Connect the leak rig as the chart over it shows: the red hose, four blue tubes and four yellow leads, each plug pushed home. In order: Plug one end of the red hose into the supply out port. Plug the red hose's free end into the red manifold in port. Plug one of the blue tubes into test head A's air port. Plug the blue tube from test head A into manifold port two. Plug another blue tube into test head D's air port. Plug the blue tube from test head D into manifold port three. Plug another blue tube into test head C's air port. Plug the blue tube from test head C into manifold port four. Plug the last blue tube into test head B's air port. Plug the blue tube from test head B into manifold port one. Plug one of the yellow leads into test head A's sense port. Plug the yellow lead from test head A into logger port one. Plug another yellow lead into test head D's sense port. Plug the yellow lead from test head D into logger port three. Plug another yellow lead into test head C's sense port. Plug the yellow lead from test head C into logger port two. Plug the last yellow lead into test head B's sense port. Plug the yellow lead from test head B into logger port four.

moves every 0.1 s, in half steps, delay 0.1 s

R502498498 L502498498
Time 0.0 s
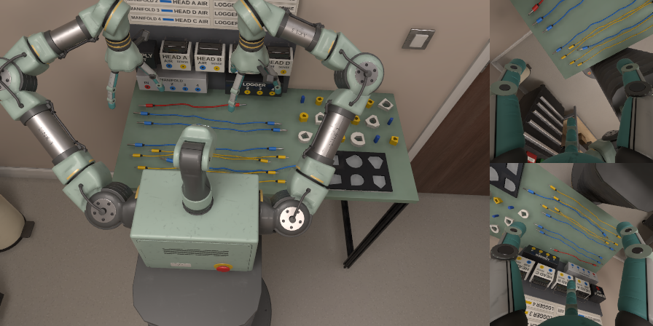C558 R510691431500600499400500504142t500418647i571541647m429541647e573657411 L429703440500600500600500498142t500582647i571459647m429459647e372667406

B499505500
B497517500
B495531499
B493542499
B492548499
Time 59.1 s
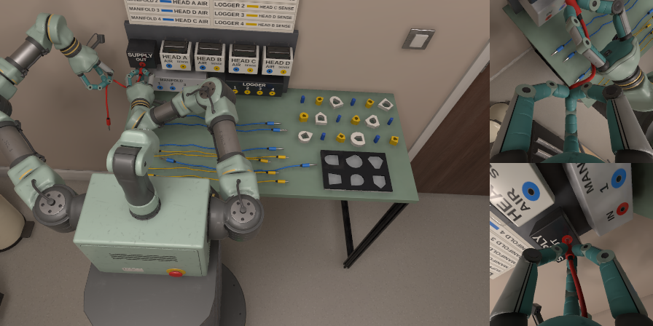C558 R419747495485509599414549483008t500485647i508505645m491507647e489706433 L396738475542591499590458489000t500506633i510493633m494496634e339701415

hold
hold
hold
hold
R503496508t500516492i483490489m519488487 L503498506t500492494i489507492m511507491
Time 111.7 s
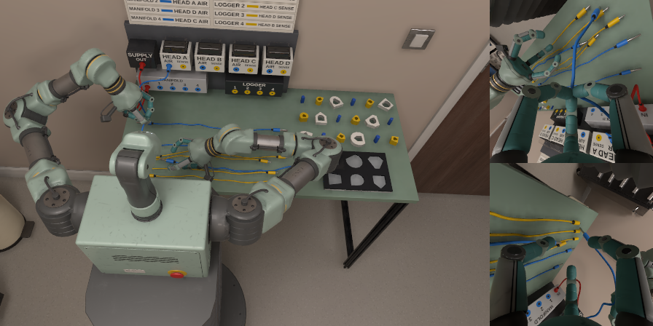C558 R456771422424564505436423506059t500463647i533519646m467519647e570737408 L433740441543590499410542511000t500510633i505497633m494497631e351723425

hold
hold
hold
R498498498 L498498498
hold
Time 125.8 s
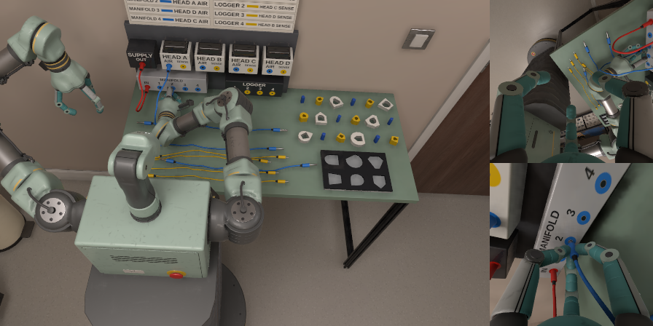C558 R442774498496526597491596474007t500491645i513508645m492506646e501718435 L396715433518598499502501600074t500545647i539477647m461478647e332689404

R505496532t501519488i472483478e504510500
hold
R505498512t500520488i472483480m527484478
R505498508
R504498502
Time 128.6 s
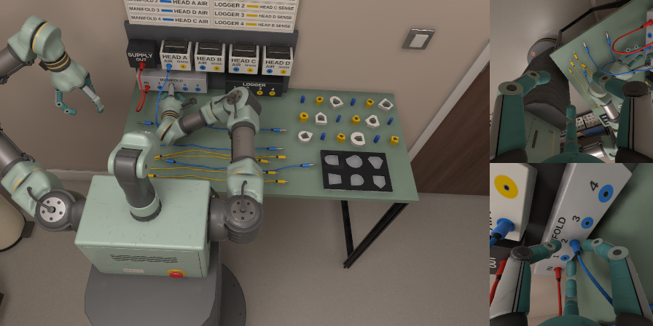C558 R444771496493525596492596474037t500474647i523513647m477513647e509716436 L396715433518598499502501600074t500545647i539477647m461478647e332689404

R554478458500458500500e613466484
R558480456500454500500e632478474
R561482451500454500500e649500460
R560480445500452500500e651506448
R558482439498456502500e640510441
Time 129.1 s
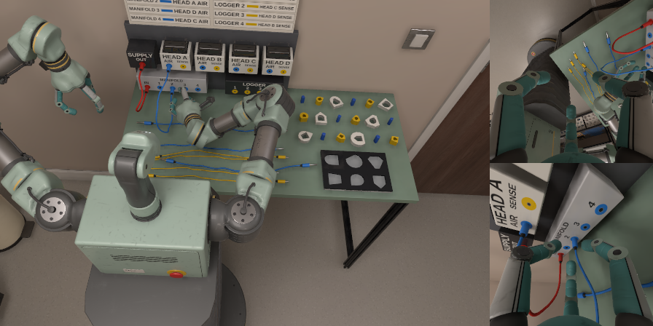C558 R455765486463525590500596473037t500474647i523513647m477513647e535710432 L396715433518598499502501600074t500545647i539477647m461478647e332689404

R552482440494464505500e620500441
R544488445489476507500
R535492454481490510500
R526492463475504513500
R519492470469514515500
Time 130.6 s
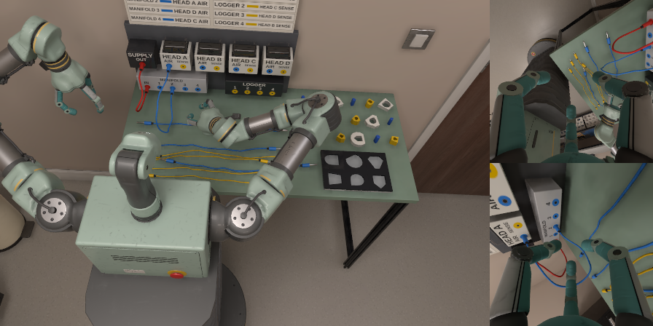C558 R472761463457554572467565432037t500474647i523513647m477513647e561699417 L396715433518598499502501600074t500545647i539477647m461478647e332690404

R513492474465526516500
R513492474465526516500
R519492472464524516500t500492500i507504500m494504500
R527492471464524516500t500489500i510506500m491506500
R539490468464526516500
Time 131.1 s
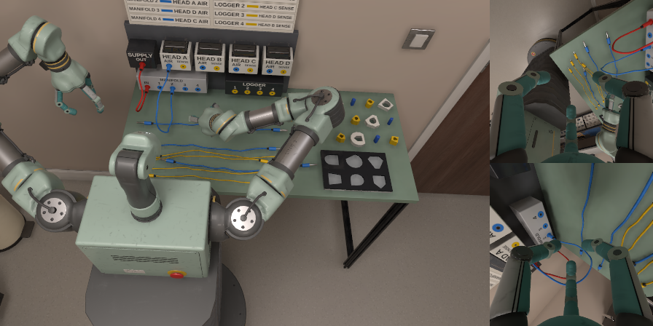C558 R475760457463569562445538426040t500472647i524514647m476514647e562691414 L396715433518598499502501600074t500545647i539477647m461478647e332690404

R548492463464526516500
R556494460463526516500
R562494459464524516500
R564494459464524516500
R564494457464524516500e556502438
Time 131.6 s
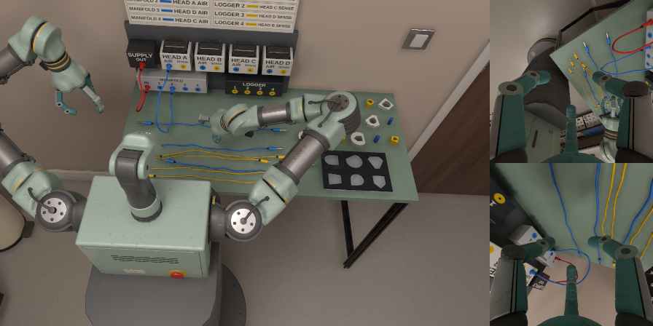C558 R484759450465579550429513430059t500463647i533519647m468519647e570686405 L396715433518598499502501600074t500545647i539477647m461478647e332690404

R564496457464526516500e556516438
R564496457464526516500e557524435
R566496459465524516500e555538434
R566496459463524516500e549534434
R566496459463524516500e543532435
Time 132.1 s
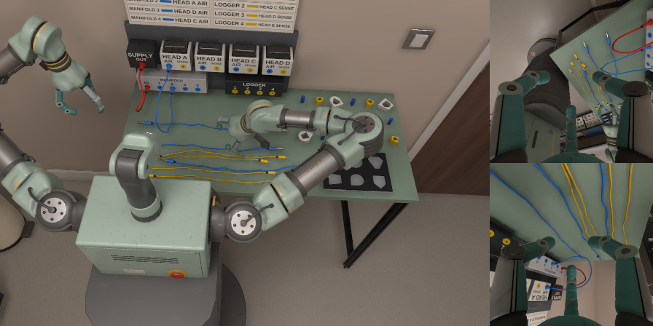C558 R500758440462586533417483447059t500463647i533519647m468519647e583689390 L397715433518598499502501600074t500545647i539477647m461478647e332689404

R564494459463524516500e539532435
R564494459463524516500e536540438
R564494459464524516500e534544438
R564494459464526516500
R564496459463526516500
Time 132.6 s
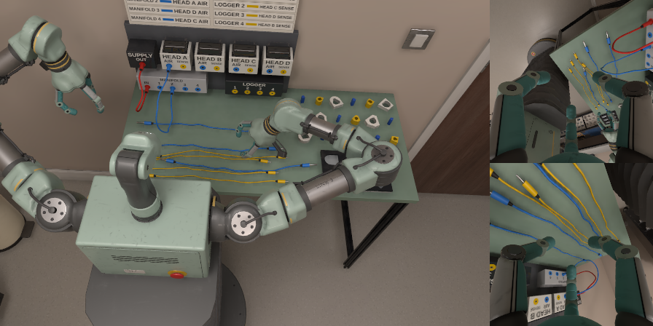C558 R514758431455588517412461471059t500463647i533519647m468519647e593698374 L397715433518598499502501600074t500545647i539477647m461478647e332689404

R564496459463524516500
R564496459463524516500
R551494466469520513500
R530496479
hold
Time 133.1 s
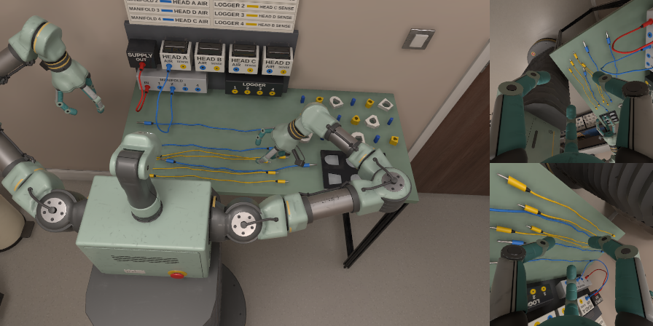C558 R528757422446584503416446500059t500463647i533519647m468519647e598706361 L397715433517598499502501600074t500545647i539477647m461478647e332689404

hold
hold
hold
hold
hold
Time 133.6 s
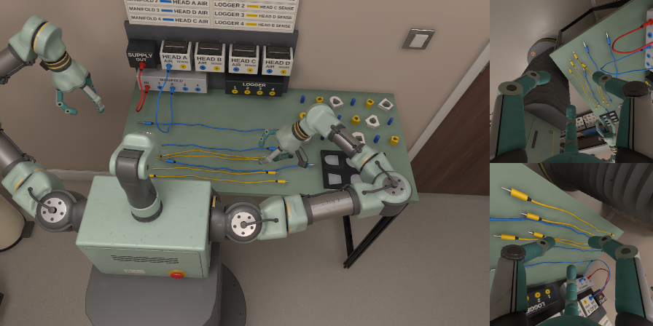C558 R530757421446584501416446503059t500463647i533519647m468519647e598707360 L397715433517598499502501600074t500545647i539477647m461478647e332689404

R498496498
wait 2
B496501500
B486503501
B476506503
B474506503
B483504502
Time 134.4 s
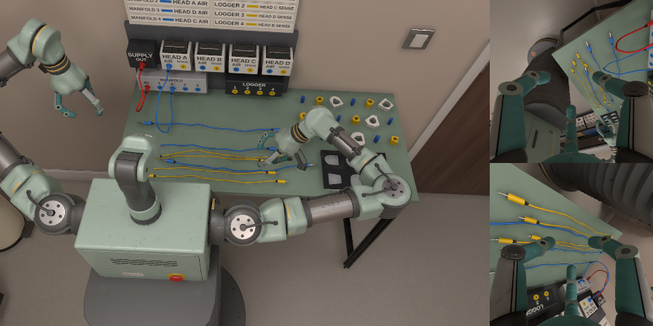C558 R528757418445584500416445503059t500463647i533519647m468519647e596707355 L396715429517598498502502600074t500545647i539477647m461478647e330689398

hold
hold
hold
hold
hold
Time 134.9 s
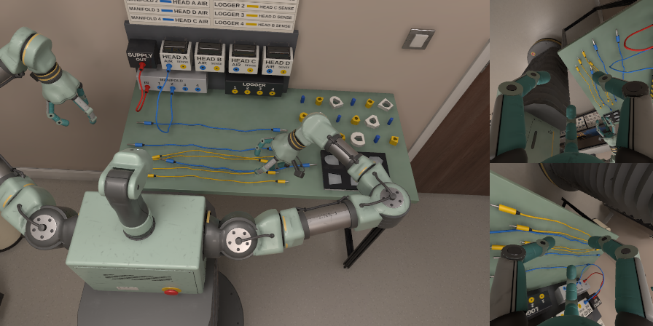C558 R526757413446584500416446503059t500463647i533519647m468519647e595706352 L394715424517598498502501600074t500545647i539477647m461478647e329690394

hold
hold
hold
hold
hold
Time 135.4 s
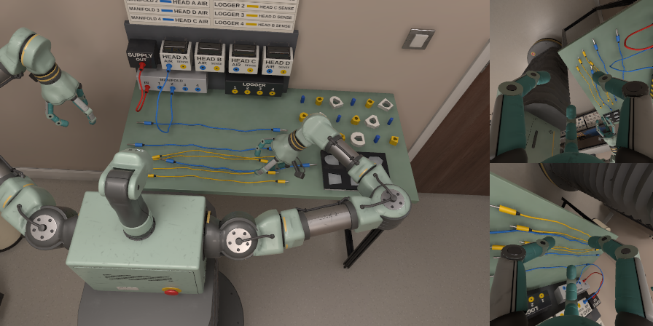C558 R526757412446584501416446503059t500463647i533519647m468519647e595707351 L393714422518598499502501600074t500545647i539477647m461478647e329689393

hold
hold
L539510504500502502500t500495495i495503494m505503494
L580526516500502504500t500490491i490506487m510506487
L613538527501504506500t500488487i490506487m510506487
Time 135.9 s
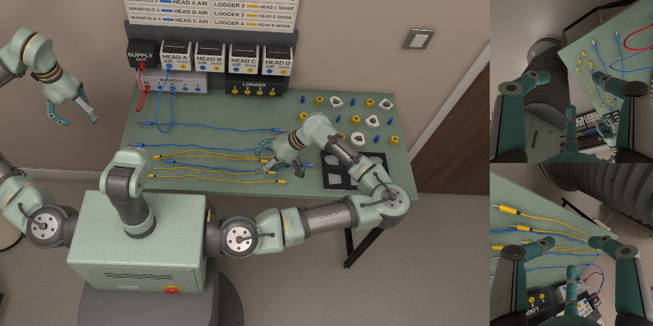C558 R526757412446584501416446503059t500463647i533519647m468519647e595707351 L395715423517598499502501600070t500543645i537478645m463479645e330689394

L624540532501504506500t500488491i491506492m509505492
L624538530501504506500i491506497m509505497
L621538526503504506500i491505499m510506499
L619538522503502506500t500498500m509505500
L619540522502504504500t500495500i495502500m504503500
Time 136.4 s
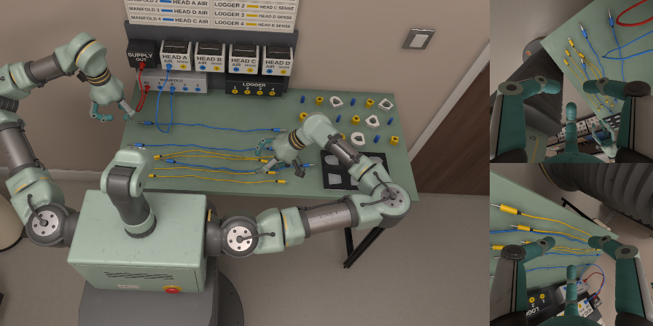C558 R526757413446584500416446503059t500463647i533519647m468519647e595707351 L421724430512599498505501600035t500527633i521488633m479488633e350690413

L619542522500504504500t500494500i496502500m503502500
L619542524500504504500t500494499i497502500
L613544529503504506500t500496500
L606546536503504506500t500500499
L591554547t500498498i496503497m505502497
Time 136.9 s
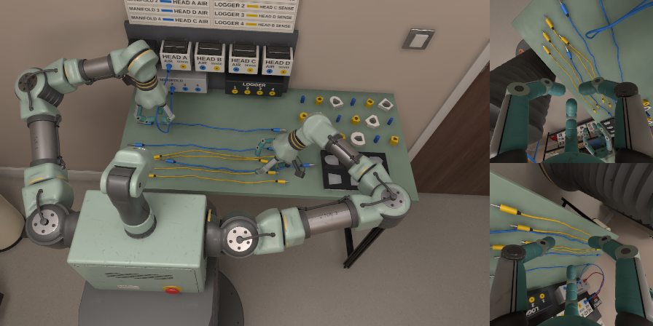C558 R526757413446584501416446503059t500463647i533519647m468519647e595707351 L447733436507600498508501600022t500520633i516491633m484491633e376693424

L576562559502502504500t500498500i500501500m501500500
L556568573502502504500t500498500i497501499m503502499
L542572582502502504500t500496498i495503497m505503497e578544512
L533576589502502504500t500499501i501499501m498499501
L527578590502504504500t500500501i503498502
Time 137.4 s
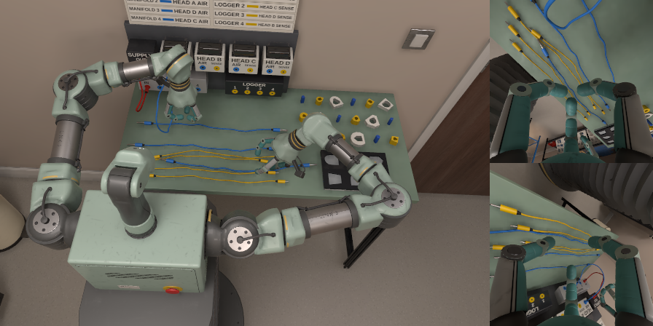C558 R526757412446584501416446503059t500463647i533519647m468519647e595707352 L464747450503600499509501600014t500517631i512493631m488493631e395698428

L523580586
L520582578502502502500
L515584565502502502500
L507586554
L500586542
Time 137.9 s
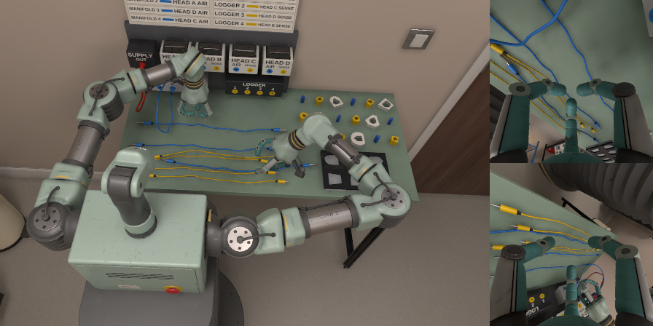C558 R526757412446584501416446503059t500463647i533519647m468519647e595707351 L469764467501600499511501599018t500517632i515491633m485491633e411709428

L497582534
L496558520
hold
hold
L498498496
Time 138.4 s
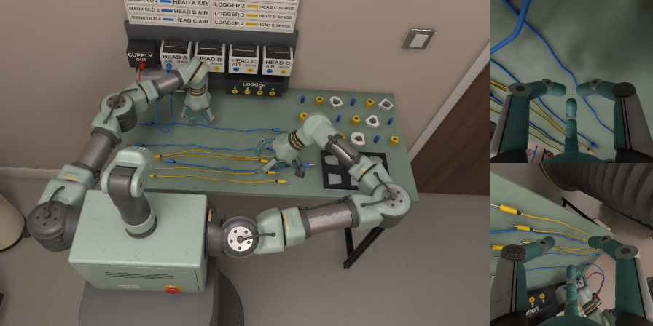C558 R526757413446584501416446503059t500463647i533519647m468519647e595707351 L470781476500600499512501599019t500517632i515491633m485491633e418718427

hold
hold
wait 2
L495496494
hold
hold
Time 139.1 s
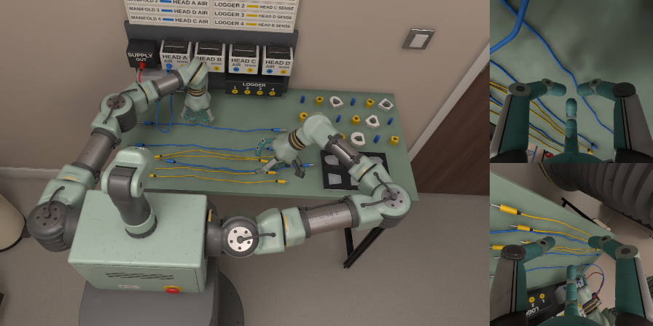C558 R526757413446584501416446503059t500463647i533519647m468519647e595707351 L470781476500600500512500599019t500517632i515491633m485491633e418718427

hold
L496518496
L496538496
L496550496
L498546496500502500500
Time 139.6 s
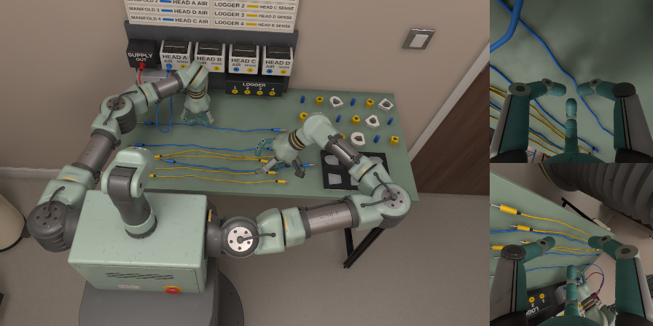C558 R526757412446584501416446503059t500463647i533519647m468519647e595707351 L469785476500600500512500599019t500517632i515491633m485491633e417720427

L498538496
L497530494
L497518494
hold
hold
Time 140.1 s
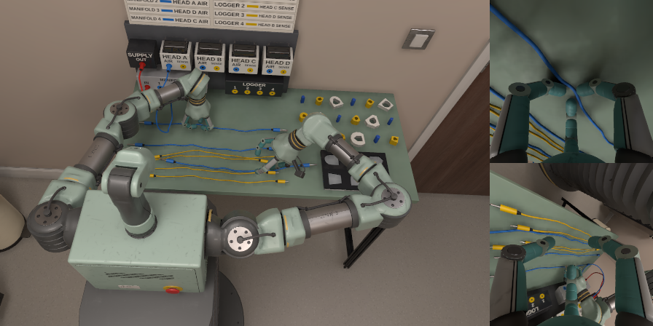C558 R526757412446584501416446503059t500463647i533519647m468519647e595707351 L470793475500600500513500599019t500517632i515491633m485491633e418725426

Lt500496500i497502500m504502500
Lt500495500i496503500
Lt500495500i496503500m504503500
Lt500496500i496502500m504503500
Lt500496500i496502500m504503500
Lt500495500i496502500m505503500
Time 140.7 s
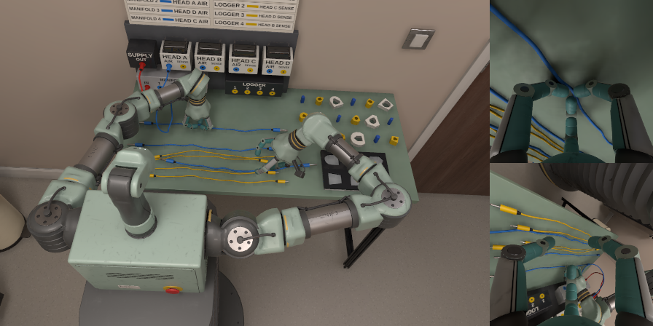C558 R526757412446584501416446503059t500463647i533519647m468519647e595707351 L470793475500600500513500599009t500512633i511494633m489494633e418726426

Lt500495500i495503500m505503500
Lt500499499i495503499m501501499
Li495504499
Lt500496497i497502497m504502497
Lt500494497i495503496m507504496
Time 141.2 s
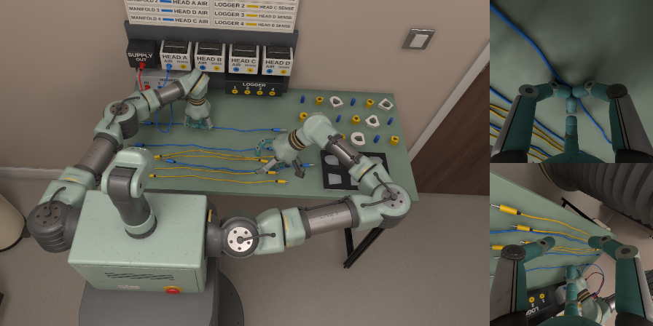C558 R526757412446584501416446503059t500463647i533519647m468519647e595707352 L470792475500600500513500599004t500511634i507495634m491495634e418725426

Lm507504496
Lt500494497i495504496
L498496496
L497476492
L497450486
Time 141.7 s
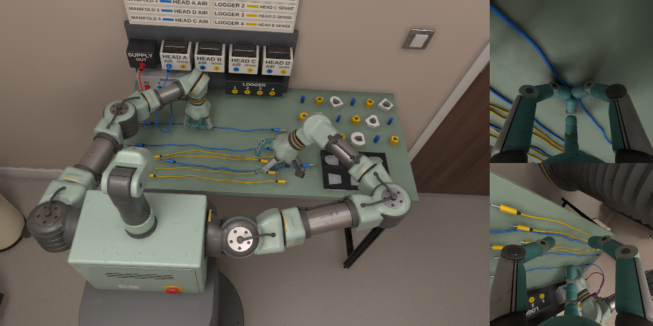C558 R526757412446584501416446503059t500463647i533519647m468519647e595707352 L470792475500600500513500599002t500510634i506495633m492495633e418725426

L498420482500498500500
L498402480
L498386478500496500500
L498376478
L496370478500496500500e494426497
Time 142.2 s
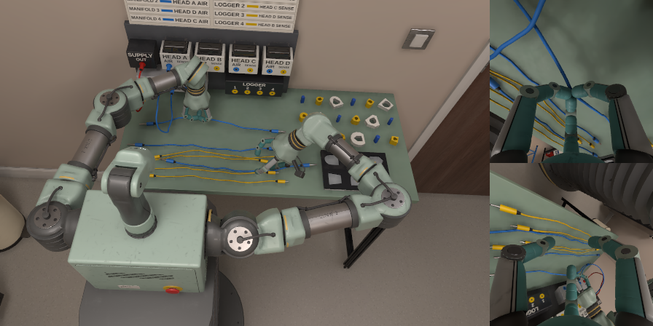C558 R526757412446584501416446503059t500463647i533519647m468519647e595707351 L470777472500600500512500599002t500510634i506495633m492495634e414715428

L496368478
R498498498 L496368480500496500500
L496366484
L498366484
L498366480498498500500
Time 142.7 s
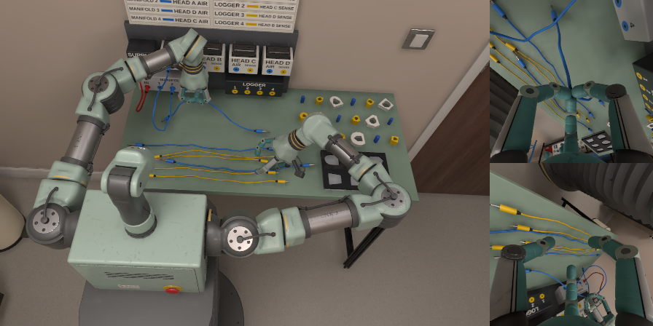C558 R526757413446584501416446503059t500463647i533519647m468519647e595707351 L469748469500600500509500600001t500509634i506495633m492495633e412697426

L498368478500496500500
L495370474500496500500
L495378470500496500500
L494392462
L489412449500498500500
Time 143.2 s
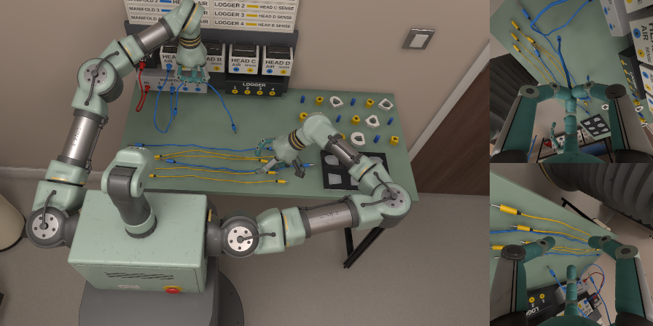C558 R526757413446584501416446503059t500463647i533519647m468519647e595707352 L469718464500600500506500600001t500509634i505495633m492495633e417679419

L485434435500498500500
L480458420e443478498
L479478410500496500500
L478488404
L480492401
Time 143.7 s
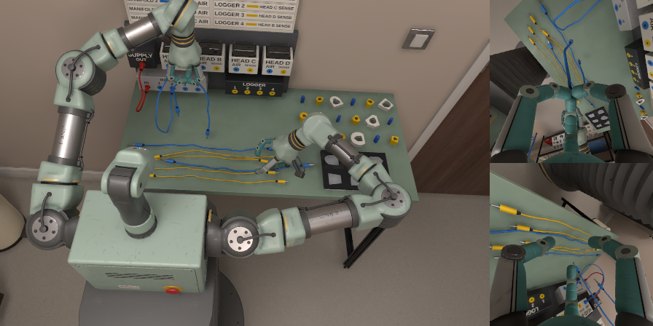C558 R526757412446584501416446503059t500463647i533519647m468519647e595707352 L467707451500600500505500600001t500509634i505495633m493495633e408670417

L482492401498498500500
L482494405
L482500419498498500500
L481510436
L485522455
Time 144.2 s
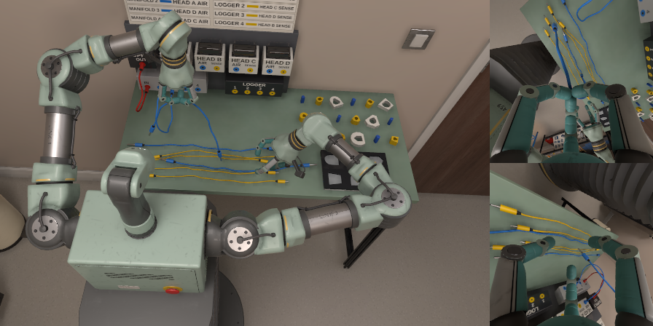C558 R526757412445584501416446503059t500463647i533519647m468519647e595707352 L463706431500600500503500600001t500509634i505495633m493495633e398670417

L491532471
L496538484
R496500500500500502500 L503540492
R485516512501500510500 L512536495
R474534523500500520500 L520528496
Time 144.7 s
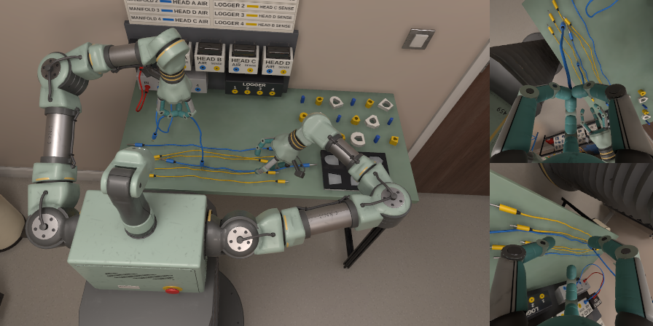C558 R526757413445583501417445503059t500463647i533519647m468519647e595707352 L462714425500600500503500600001t500509634i505495633m493495633e395675420

R463548534501500528500 L530518497
R460552538501502532500 L540510498
R458552538501502532500 L546504495
R459550534501502530500e488532545 L544500496e548510501
R470534523502502522500 L530498495e534508501
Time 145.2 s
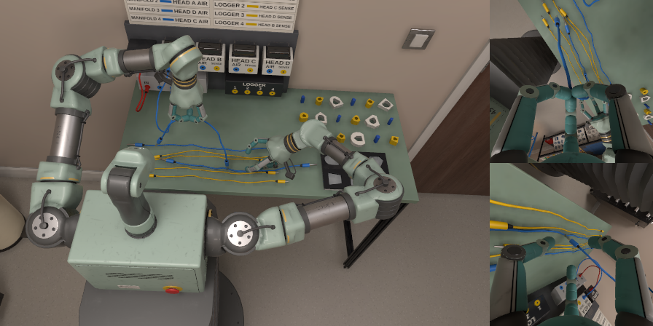C558 R518768421429570500430429503059t500463647i533519647m468519647e594709359 L470718424500600500503500600001t500509634i505495633m493495633e402678421

hold
L502498496
hold
hold
hold
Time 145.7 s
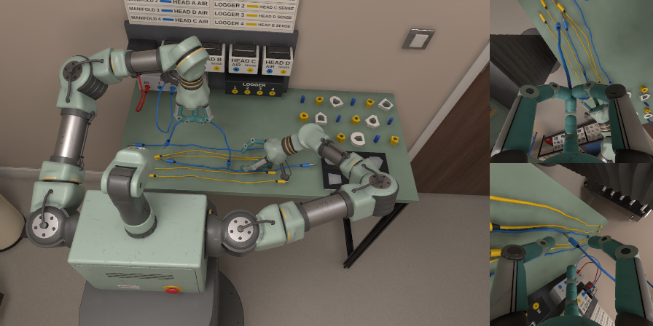C558 R515771423424564502436424503059t500463647i533519647m468519647e593712363 L473718424500600500503500600001t500509634i505495633m493495633e406679421

hold
hold
L498498498
hold
hold
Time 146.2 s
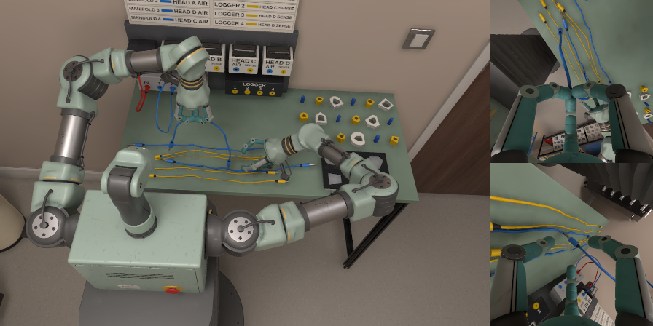C558 R515771423424564502436424503059t500463647i533519647m468519647e593712362 L473718424500600500503500600001t500509634i505495633m493495633e406679421

hold
hold
hold
hold
hold
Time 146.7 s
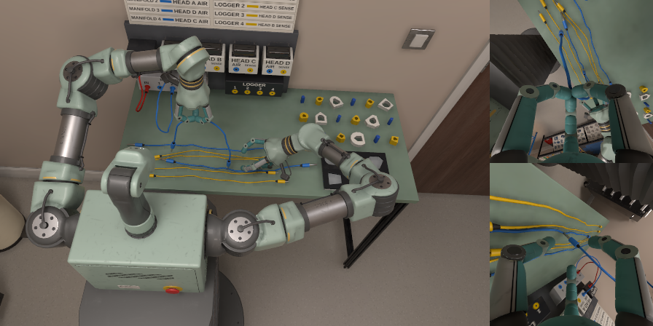C558 R515771423424564502436424503059t500463647i533519647m468519647e593712362 L473718424500600500503500600001t500509634i505495633m493495633e406679421

hold
hold
hold
hold
hold
R490500499501498486500t500506500i495497500m505497500
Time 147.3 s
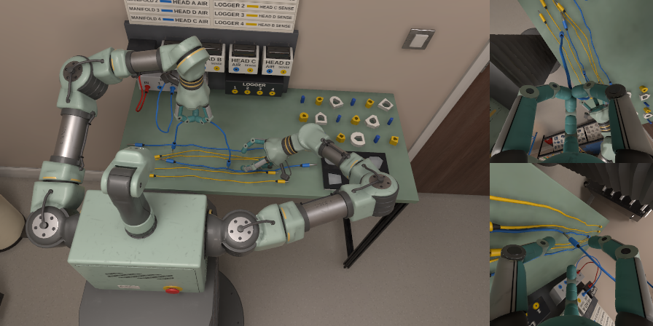C558 R515771423424564502436424503059t500463647i533519647m468519647e593712362 L473718424500600500503500600001t500509634i505495633m493495633e406679421

R480504502501500472500
R473506507502500462500t500506500i495497500m505497500
R473510509502502460500t500501499i498499499m502499499
R473510509502500460500t500505499i493496498m507496498
R473510507502500462500t500502500i497498500m502499500
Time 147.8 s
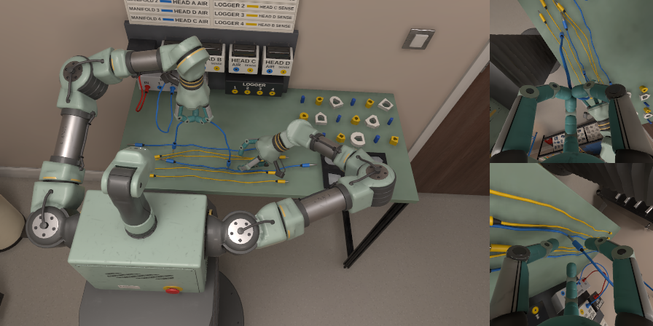C558 R513773424435576502424435502047t500469647i528516647m473516647e590708369 L474718424500600500503500600001t500509634i505495633m493495633e406679421

R470508505502500464500t500505499i494496498m506496498e464466564
R466508503503502470500t500499500i501500500m499500500e462472562
R460508504502502476500i501501501m498501501e460476562
R454508503502500482500t500498501
R448508503m499501501
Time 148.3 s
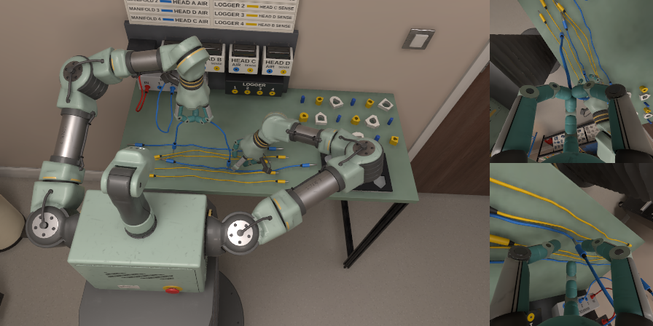C558 R506776426458591503409458502039t500472646i524514646m476513646e583701382 L473718424500600500503500600001t500509634i505495633m493495633e406679421

R448508501
R462504500
hold
hold
Rt500504500i496497500m504498500
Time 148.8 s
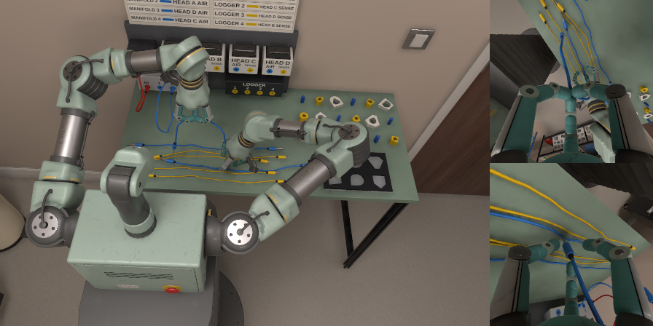C558 R498778427463593504407463502042t500471647i525515647m475514647e576698391 L473718424500600500503500600001t500509634i505495633m493495633e406679421

Rt500505500i495497500m505497500
Rt500505500i495497500
Rt500505500i495497500m505497500
Rt500505500i495497500m505497500
Rt500505500i495497500m505497500
